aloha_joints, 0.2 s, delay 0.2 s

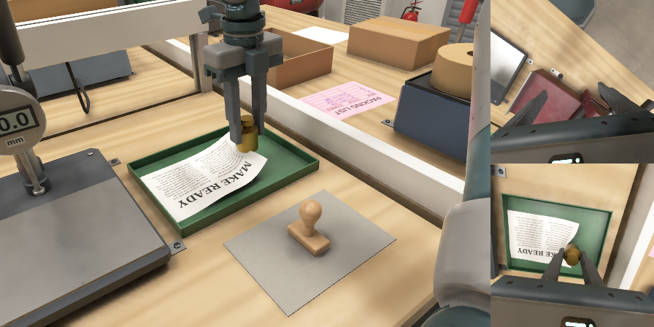R joints 26 125 -35 99 -60 81 33, 321 -700 72, 0 0 -100, -70 -72 0, 40. L joints 124 -19 -119 14 136 -112 34, 678 -79 245, 0 0 -100, 0 100 0, 128. Torso joints 518. Camera 213 -121 409, 16 -81 -57, -98 -17 -3
[2.157, -0.328, -2.079, 0.249, 2.382, -1.949, 0.590, 1.00, 0.447, 2.175, -0.619, 1.729, -1.046, 1.412, 0.569, 0.32, 0.518]

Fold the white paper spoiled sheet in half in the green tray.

[2.160, -0.323, -2.078, 0.261, 2.383, -1.944, 0.595, 1.00, 0.468, 2.173, -0.655, 1.726, -1.055, 1.402, 0.550, 0.19, 0.518]
